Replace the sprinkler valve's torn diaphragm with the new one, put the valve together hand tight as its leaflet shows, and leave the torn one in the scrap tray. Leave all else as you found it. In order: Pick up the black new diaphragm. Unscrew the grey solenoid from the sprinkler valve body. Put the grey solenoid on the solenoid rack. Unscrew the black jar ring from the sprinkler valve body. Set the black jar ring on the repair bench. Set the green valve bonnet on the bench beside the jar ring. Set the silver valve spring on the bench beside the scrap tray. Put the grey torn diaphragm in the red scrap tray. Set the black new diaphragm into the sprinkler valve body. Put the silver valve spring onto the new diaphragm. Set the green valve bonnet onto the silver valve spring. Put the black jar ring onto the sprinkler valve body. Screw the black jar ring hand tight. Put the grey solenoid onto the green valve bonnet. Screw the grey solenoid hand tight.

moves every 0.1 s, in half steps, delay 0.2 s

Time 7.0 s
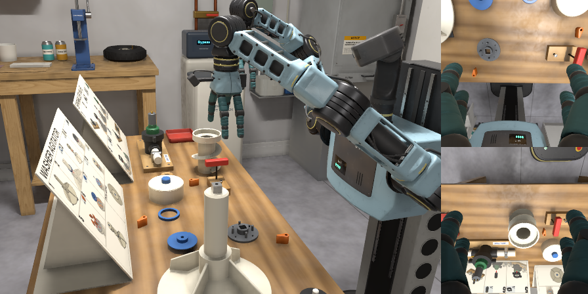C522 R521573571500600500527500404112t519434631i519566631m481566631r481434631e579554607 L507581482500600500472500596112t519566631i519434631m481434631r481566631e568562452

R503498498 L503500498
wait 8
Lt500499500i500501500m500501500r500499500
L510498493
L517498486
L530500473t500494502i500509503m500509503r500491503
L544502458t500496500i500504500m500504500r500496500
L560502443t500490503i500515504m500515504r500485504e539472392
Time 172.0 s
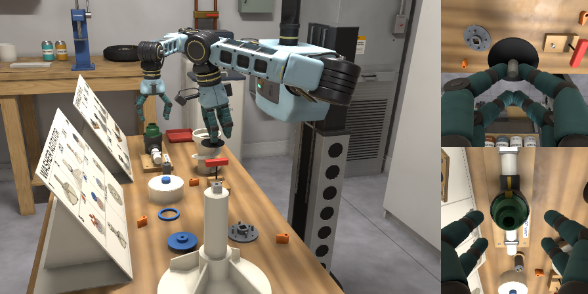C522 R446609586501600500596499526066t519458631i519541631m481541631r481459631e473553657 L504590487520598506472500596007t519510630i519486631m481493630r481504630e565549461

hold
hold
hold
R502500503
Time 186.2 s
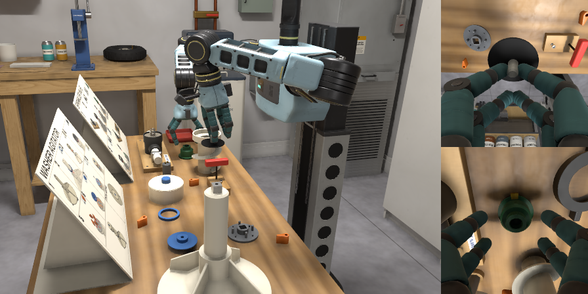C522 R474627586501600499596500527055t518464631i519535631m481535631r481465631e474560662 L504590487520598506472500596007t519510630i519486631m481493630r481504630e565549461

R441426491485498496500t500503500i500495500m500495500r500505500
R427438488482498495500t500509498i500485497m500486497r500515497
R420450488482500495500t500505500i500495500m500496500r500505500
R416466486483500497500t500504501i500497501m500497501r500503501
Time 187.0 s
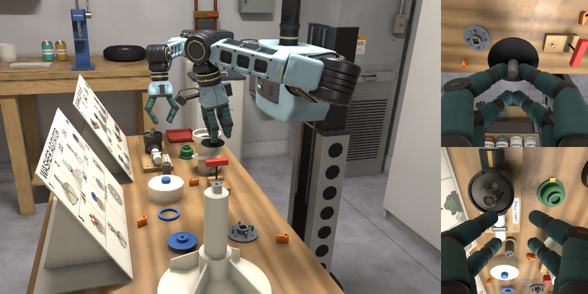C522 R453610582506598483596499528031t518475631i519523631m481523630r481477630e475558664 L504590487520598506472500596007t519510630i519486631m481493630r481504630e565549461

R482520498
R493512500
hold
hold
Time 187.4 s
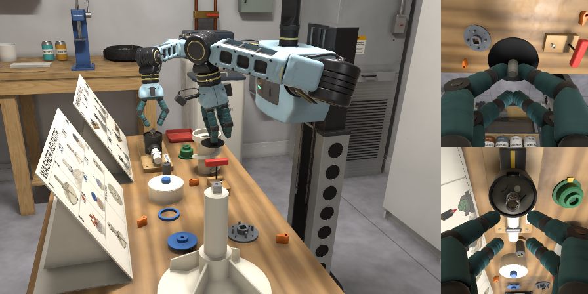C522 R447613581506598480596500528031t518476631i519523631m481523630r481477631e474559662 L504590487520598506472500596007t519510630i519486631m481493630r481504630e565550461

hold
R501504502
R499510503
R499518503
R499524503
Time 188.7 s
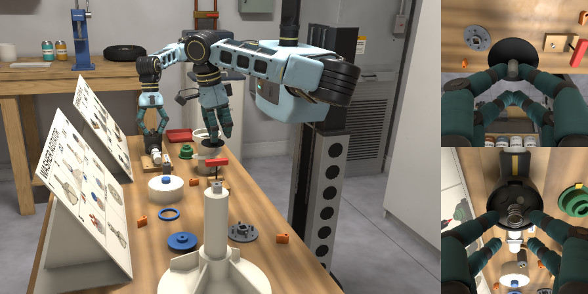C522 R446620581506598480596500528032t518476631i519524631m481523631r481476631e474562662 L504590487520598506472500596007t519510630i519486631m481493630r481504630e565549461

hold
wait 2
Rt500506499i500495500m500496500r500504500
hold
Rt500505500r500504500
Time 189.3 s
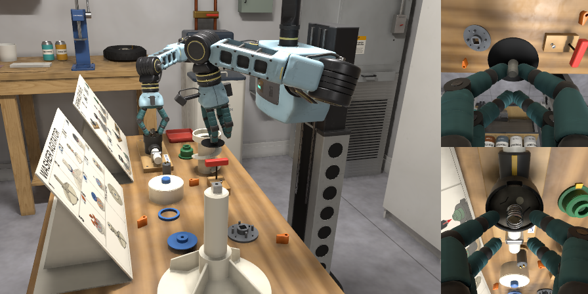C522 R446620581506598480596500528032t518476631i519524631m481523631r481476631e474562662 L504590487520598506472500596007t519510630i519486631m481493630r481504630e565549461

Rt500504500i500495500m500496500r500504500
Rt500504500i500495500m500496500r500504500
Rt500505500r500504500
Rt500504500i500495500m500496500r500504500
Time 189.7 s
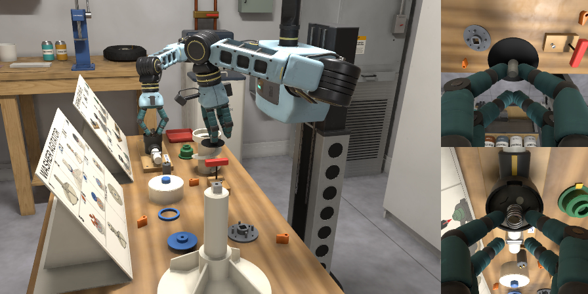C522 R446620581506598480596500528021t518482631i519519631m481519631r481480631e474562662 L504590487520598506472500596007t519510630i519486631m481493630r481504630e565549461

Rt500499500i500501500m500496500r500504500
Rr500504501
Ri500500499m500496500r500504500
Rm500496501r500505500
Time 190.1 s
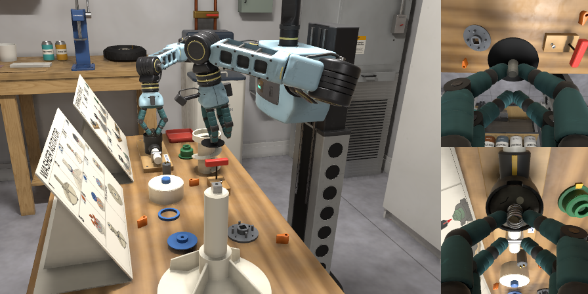C522 R446620581506598480596500528016t518484631i519517632m481515631r481485631e474562662 L504590487520598506472500596007t519510630i519486631m481493630r481504630e565549461

Rr500506500
Rm500496500
Rm500495500r500505500
Rm500494500r500504500
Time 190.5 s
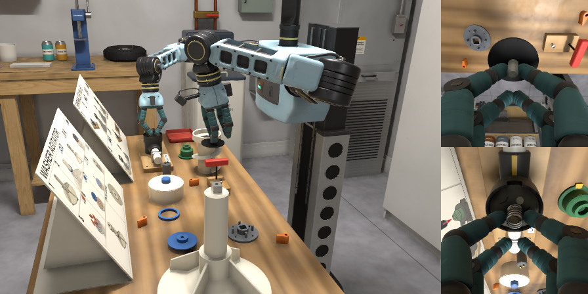C522 R446620581506598480596500528018t518483631i519517631m481511631r481491631e474562662 L504590487520598506472500596007t519510630i519486631m481493630r481504630e565549461

Rt500502499i500497499m500497498r500503498
Rt500507498i500491497m500492496r500509496
Rt500510497i500486495m500487493r500514493
Rt500510497i500485495m500486493r500514493
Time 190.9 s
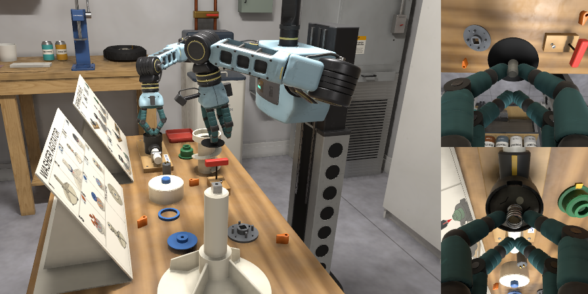C522 R446620581506598480596500528018t518483631i519517631m481507632r481493632e474562662 L504590487520598506472500596007t519510630i519486631m481493630r481504630e565549461

hold
hold
R501496502
R502494503
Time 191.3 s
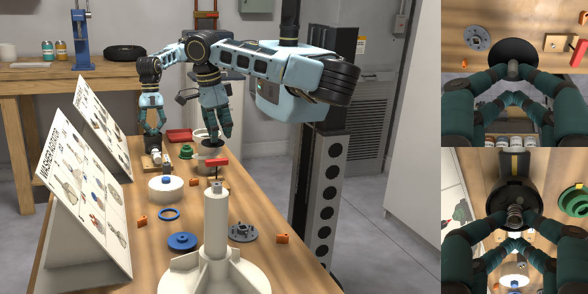C522 R446620581506598480596500528014t518486630i519516631m481506630r481495631e474562662 L504590487520598506472500596007t519510630i519486631m481493630r481504630e565549461

R502490503
R502488503
R501484502
R501482502
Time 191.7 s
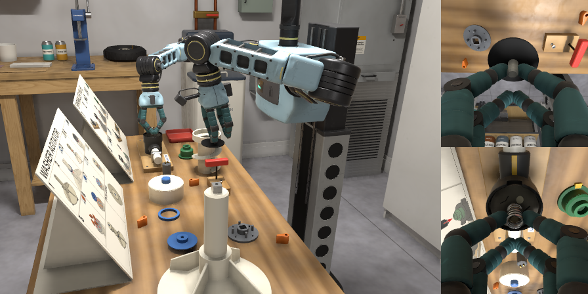C522 R446619581506598480596500528014t518486630i519516631m481506630r481495631e474561662 L504590487520598506472500596007t519510630i519486631m481493630r481504630e565549461

R501478502
R503476501
R502476499t500505498i500490496m500491496r500509496
R502478499t500503499i500494498m500495498r500505498
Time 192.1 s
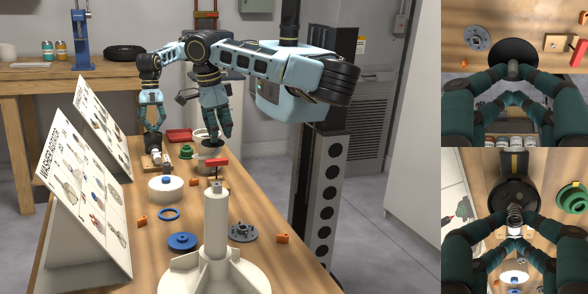C522 R446617581506598480596500528014t518486630i519516631m481506630r481495631e474560662 L504590487520598506472500596007t519510630i519486631m481493630r481504630e565549461

R501482502
R502486503
R501490504r500506497
R501494502
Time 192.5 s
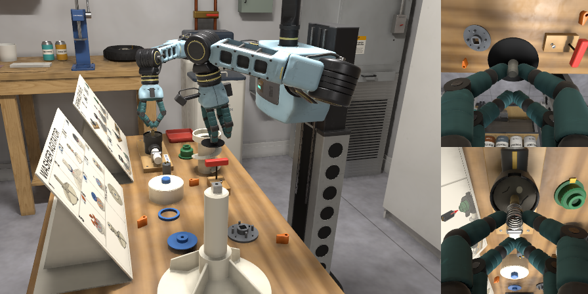C522 R446613581506598480596500528015t518485631i519516631m481507631r481495631e474559662 L504590487520598506472500596007t519510630i519486631m481493630r481504630e565549461

hold
hold
hold
R504498507
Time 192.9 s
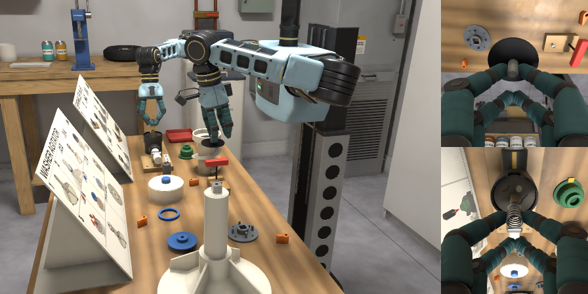C522 R446612581506598480596500528015t518485631i519516631m481507631r481495631e474559662 L504590487520598506472500596007t519510630i519486631m481493630r481504630e565549461

R509498511
R519498521
R529498529
R537502540
R539508551i500493498m500494497r500507497
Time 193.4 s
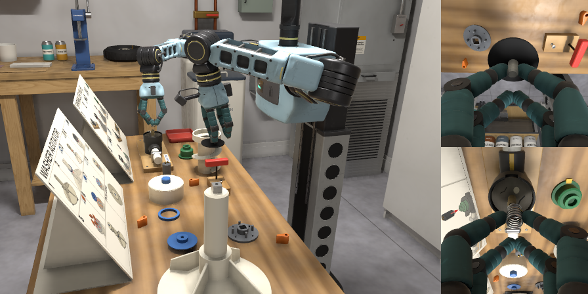C522 R448612583506598480596500527015t518485631i519516631m481507631r481495631e475559665 L504590487520598506472500596007t519510630i519486631m481493630r481504630e565549461

R540520560t500505499m500493497
R541528564t500506498i500491497m500491496r500509496
R539538563i500489496m500490495r500510495
R538544557t500507497i500487495m500489494r500512494
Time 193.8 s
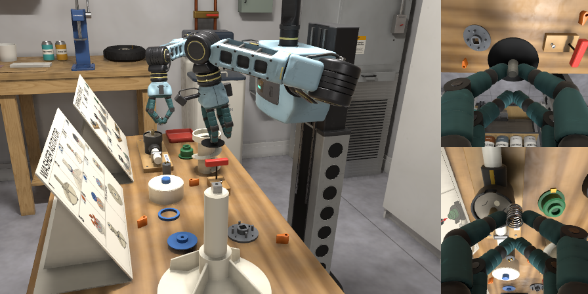C522 R454613590505598479596501527015t518485631i519516631m481507631r481495631e478559672 L504590487520598506472500596007t519510630i519486631m481493630r481504630e565549461

R536552550t500508497i500486494m500487494r500513493
R534560544t500507498i500488496m500489495r500511495
R528568534t500503499i500493497m500493497r500507497
R521570524i500494498m500495498r500505498e512516514
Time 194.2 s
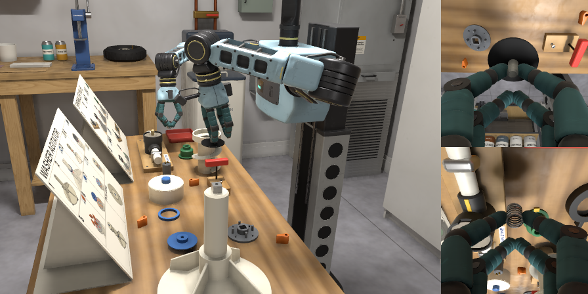C522 R461622601505598480596500527013t518486630i519515631m481506630r481495630e485563684 L504590487520598506472500596007t519510630i519486631m481493630r481504630e565549461

R513564516
R508554509m500494497r500507497
R505540504t500505498i500492497m500492496r500508496
R501524502t500504499i500493498m500494497r500507497
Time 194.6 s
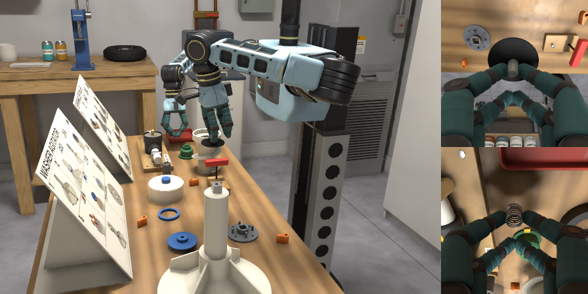C522 R464633605506598480596500528014t518485631i519515631m481507631r481495631e487566686 L504590487520598506472500596007t519510630i519486631m481493630r481504630e565549461

R501512502t500503499i500494498r500506497
hold
Rm500494498
hold
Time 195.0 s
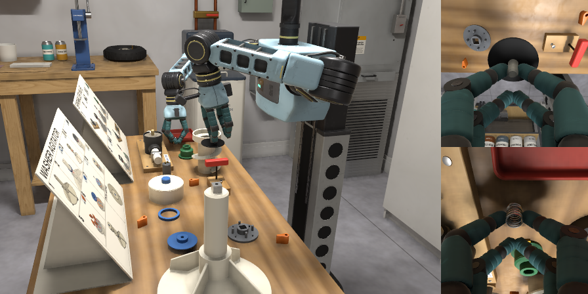C522 R464638605506598480596500528014t518485631i519515631m481507630r481495631e487567686 L504590487520598506472500596007t519510630i519486631m481493630r481504630e565549461

hold
R501500502
R501504502
R501506502
R502508499
R502508499
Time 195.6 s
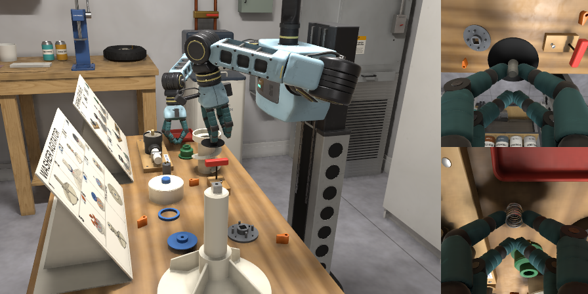C522 R464638605506598480596500528014t518485631i519515631m481507631r481495631e487568686 L504590487520598506472500596007t519510630i519486631m481493630r481504630e565549461

R500508500
R501506502
R501504502
hold
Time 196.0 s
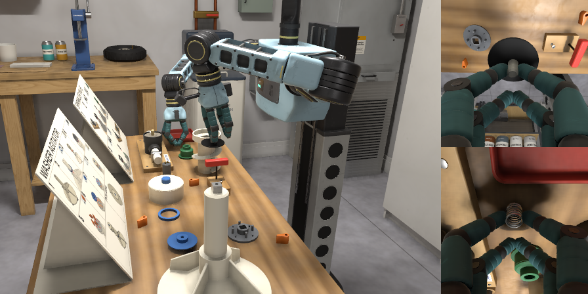C522 R464640605506598480596500528014t518485631i519515631m481507631r481495631e486568685 L504590487520598506472500596007t519510630i519486631m481493630r481504630e565549461

R501502502
R501502502
hold
hold
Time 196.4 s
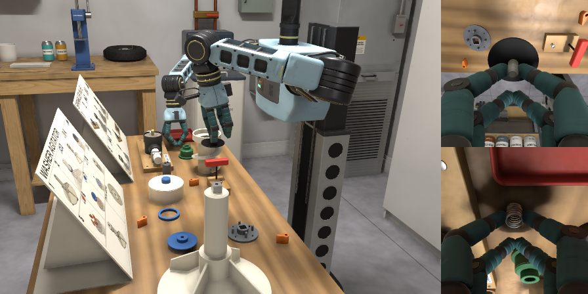C522 R464640605506598480596500528014t518485631i519515631m481507631r481495631e486568685 L504590487520598506472500596007t519510630i519486631m481493630r481504630e565549461

R503500501
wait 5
R501500502
R501502502
hold
R501502502
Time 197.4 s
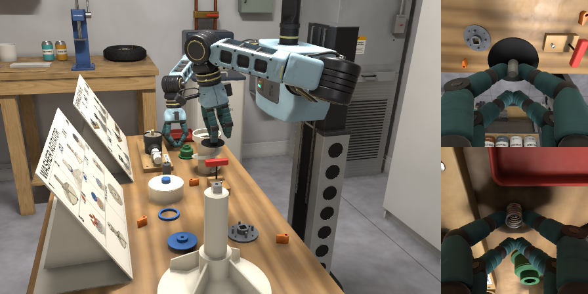C522 R464641605506598480596500528014t518485631i519515631m481507631r481495631e486568685 L504590487520598506472500596007t519510630i519486631m481493630r481504630e565549461

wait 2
Rt500502500i500497499m500497499r500503499
Rt501500500i500501500m500501500r500501500
Rt500498500i500502500m500502500r500498500
Rt500496500i500504500m500504500r500496500
Rt500492500i500507500m500512500r500487500
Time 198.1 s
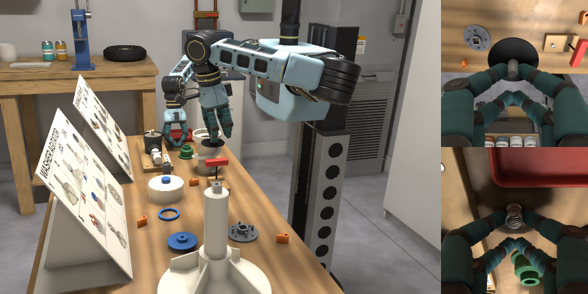C522 R464641605506598480596500528016t519484631i519516631m481508631r481494631e486569685 L504590487520598506472500596007t519510630i519486631m481493630r481504630e565549461

Rt500495500i500506500r500487500
Rt500499500i500501500m500509500r500489500
Rt500501500i500499500
Rt500498500i500502500m500505500r500494500
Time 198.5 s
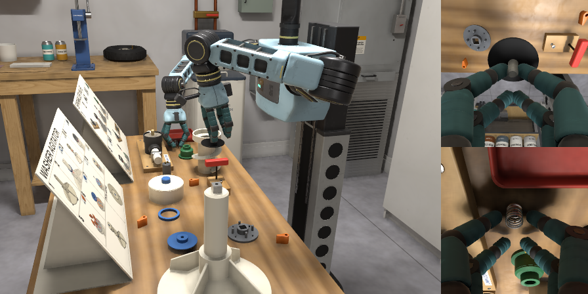C522 R464641605506598480596500528028t519478631i519522631m481517631r481485631e486569685 L504590487520598506472500596007t519510630i519486631m481493630r481504630e565549461

hold
hold
hold
R500496500
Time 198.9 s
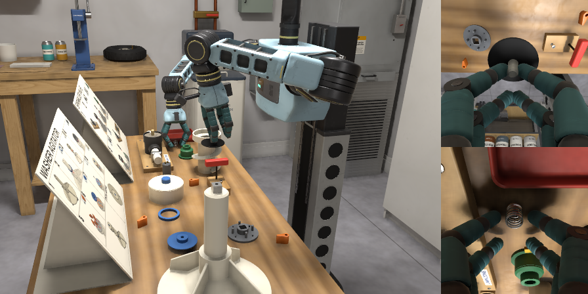C522 R464641605506598480596500528031t519476631i519524631m481523631r481476631e486569685 L504590487520598506472500596007t519510630i519486631m481493630r481504630e565549461

R502490499
R502478499
R503462501
R501458502
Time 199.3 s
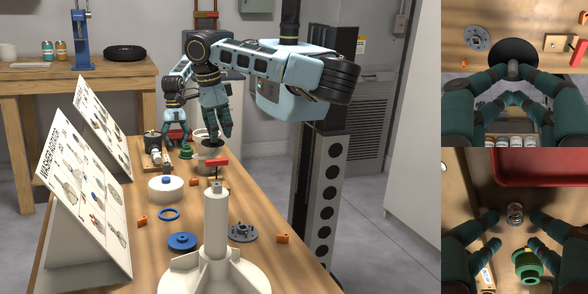C522 R464640605506598480596500528032t519476631i519524631m481524631r481476631e486568685 L504590487520598506472500596007t519510630i519486631m481493630r481504630e565549461

R501470502
hold
hold
hold
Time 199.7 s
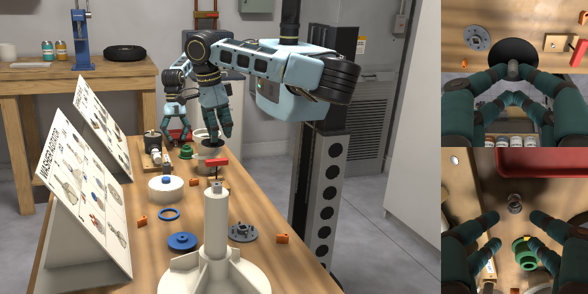C522 R464635605506598480596500527032t519476631i519524631m481524631r481476631e487567686 L504590487520598506472500596007t519510630i519486631m481493630r481504630e565549461

R501494502
R501484502t500501500i500499500m500498500r500502500
R499468498m500499500r500501500
R497452495m500499500
R492436488
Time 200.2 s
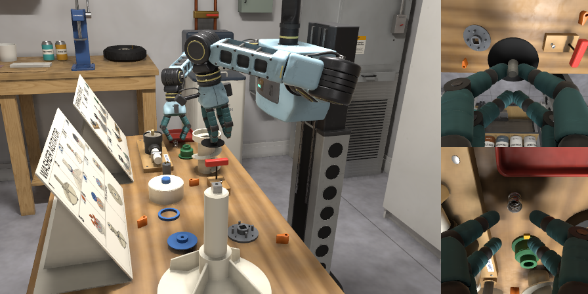C522 R464634605506598480596500528032t519476631i519524631m481524631r481476631e487566686 L504590487520598506472500596007t519510630i519486631m481493630r481504630e565549461

R485426481m500499500r500501500
R477422469i500499500
R471426457m500499500e470470455
R464438442t500504499i500494499m500494498r500506499 Le498502501
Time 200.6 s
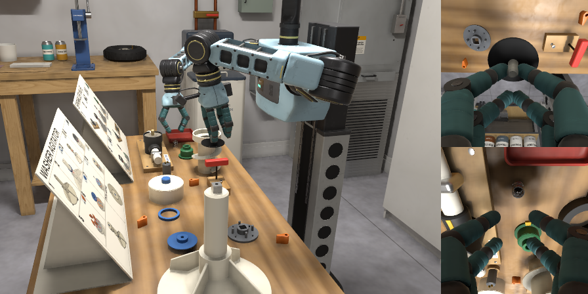C522 R462622603506598480596500527030t519477631i519523631m481523631r481477631e485563684 L504590487520598506472500596007t519510630i519486631m481493630r481504630e565549461

R457454432t500500501i500500501m500499500r500501500
R453470426t500503499i500495499m500495499r500505499
R452486428t500500501i500499500m500500501r500501500
R457502440498502501500i500501500m500502500r500499500
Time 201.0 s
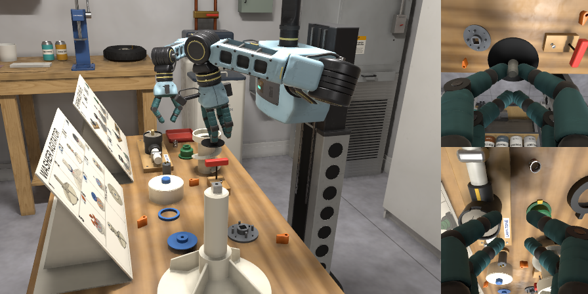C522 R456613595506598480596500528025t519479631i519521631m481519630r481480631e480558677 L504590487520598506472500596007t519510630i519486631m481493630r481504630e565549461

R466516453i500502501
R478522471
R488522486m500501500
hold
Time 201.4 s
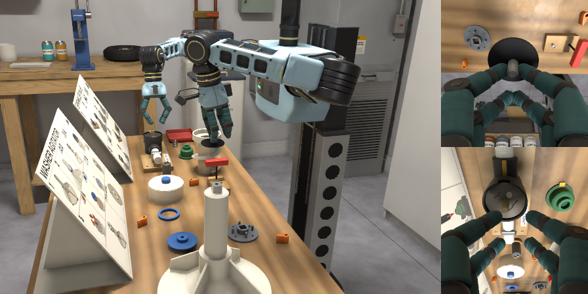C522 R448613583507598480596499527026t519479632i519521631m481521631r481480631e474558663 L504590487520598506472500596007t519510630i519486631m481493630r481504630e565549461

R500506500t500500499
hold
hold
hold
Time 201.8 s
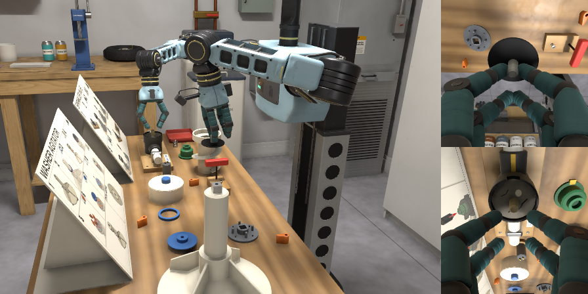C522 R446615582506598480596500527026t519479631i519522631m481521631r481480631e474559663 L504590487520598506472500596007t519510630i519486631m481493630r481504630e565549461

R503504501
R502508499
R503516498
R502520499
R503522501
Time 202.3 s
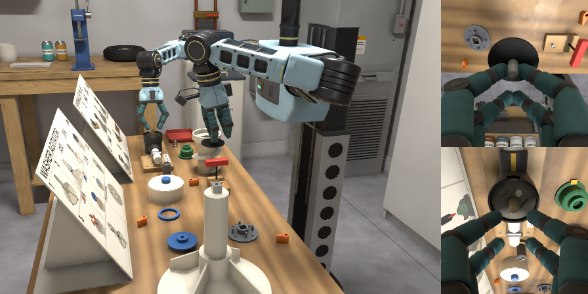C522 R447616581506598480596500527026t519479631i519522631m481521631r481479631e474560662 L504590487520598506472500596007t519510630i519486631m481493630r481504630e565549461

R501518502
R501514502
R501512502
hold
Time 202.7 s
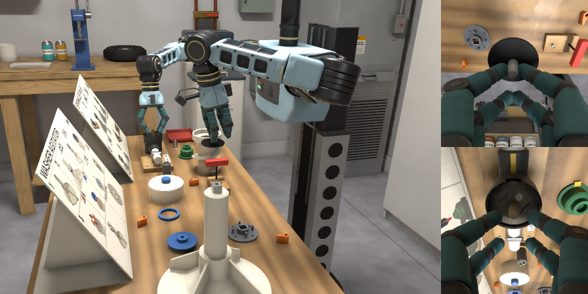C522 R447620581506598480596500527026t519479631i519522631m481521631r481479631e474561662 L504590487520598506472500596007t519510630i519486631m481493630r481504630e565549461

hold
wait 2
Rt500504500i500494499m500496500r500504500
hold
Rt500504500
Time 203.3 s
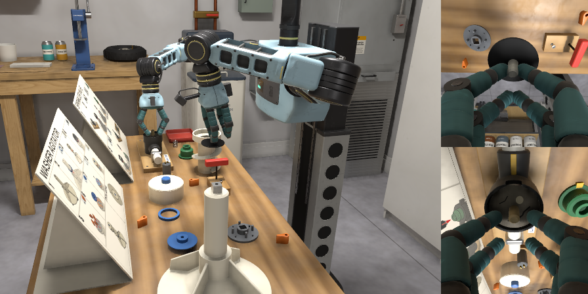C522 R447621581506598480596500527026t519479631i519521631m481521631r481480631e474561662 L504590487520598506472500596007t519510630i519486631m481493630r481504630e565549461

Rt500504500i500495500m500496500r500504500
Rt500504500m500496500r500504500
Rt500504500i500496500m500496500r500504500
Rt500504500i500496500m500496500r500504500
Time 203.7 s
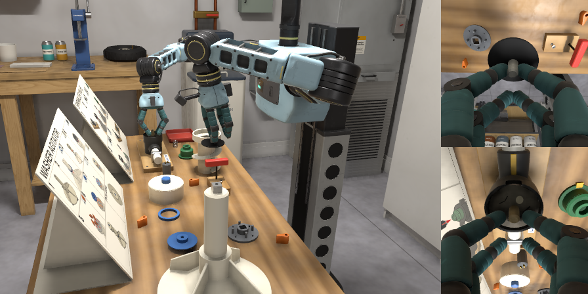C522 R447621581506598480596500527016t519484631i519516631m481517631r481484631e474561662 L504590487520598506472500596007t519510630i519486631m481493630r481504630e565549461

Rt500504500i500496500m500496500r500504500
Rt500499500i500501500m500496500r500504500
Ri500501500m500496501r500504501
Rm500496501r500504501
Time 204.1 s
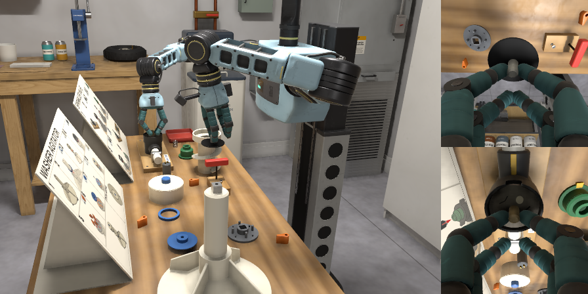C522 R447621581506598480596500527009t519488631i519512631m481512631r481489631e474561662 L504590487520598506472500596007t519510630i519486631m481493630r481504630e565549461

Rm500496500r500504500
Ri500498499m500499499r500501499
Rt500506498i500490496m500491496r500509496
Rt500504500i500495500m500496500r500503500
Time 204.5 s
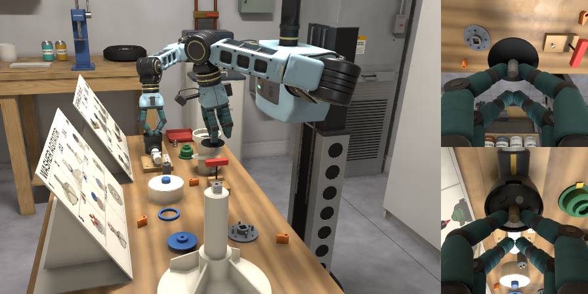C522 R447621581506598480596500527011t519486631i519513631m481508631r481493631e474561662 L504590487520598506472500596007t519510630i519486631m481493630r481504630e565549461

Rt500501500i500499500m500498500r500502500
Rt500506497i500491496m500491495r500510495
Rt500511495i500482491m500482490r500518490
Rt500513493i500479488m500479487r500521487
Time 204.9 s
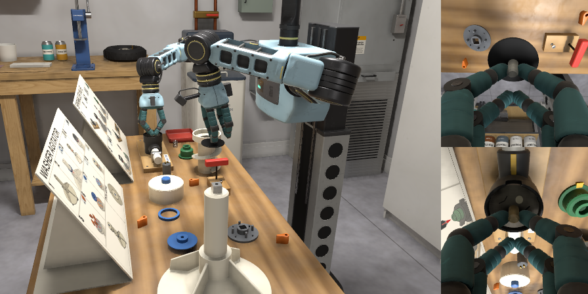C522 R447621581506598480596500527008t519487631i519512631m481507631r481493632e474561662 L504590487520598506472500596007t519510630i519486631m481493630r481504630e565549461

Rt500513494i500479489r500521488
hold
hold
hold
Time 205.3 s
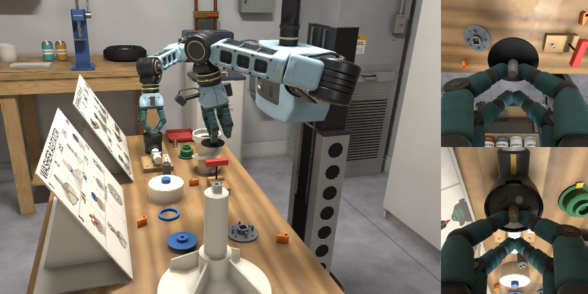C522 R447621581506598480596500527005t518489630i519510630m481505630r481495630e474561662 L504590487520598506472500596007t519510630i519486631m481493630r481504630e565549461

R501496502
R501492502
R501490502
R501490502
R501490502
R501488502
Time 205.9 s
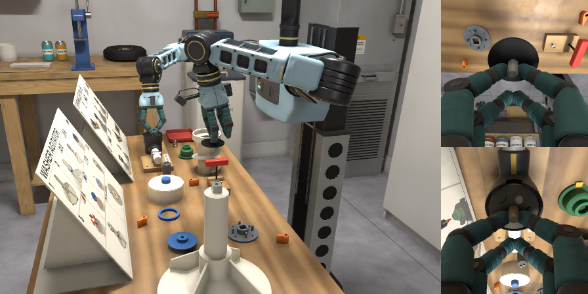C522 R447620581506598480596500527005t518489630i519510630m481505630r481495630e474561662 L504590487520598506472500596007t519510630i519486631m481493630r481504630e565549461

R501486502
R501484502
R501484502
R501484502
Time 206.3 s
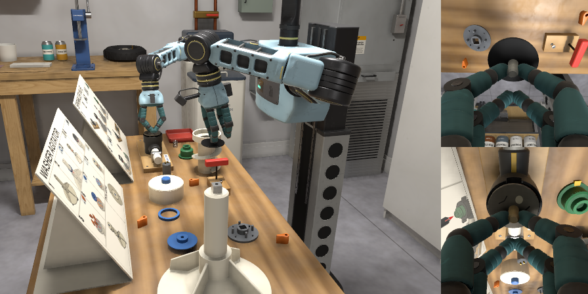C522 R446618581506598480596500527005t518489630i519510630m481505630r481495630e474561662 L504590487520598506472500596007t519510630i519486631m481493630r481504630e565549461

R502484503
R502484503
R502484503
R501488502
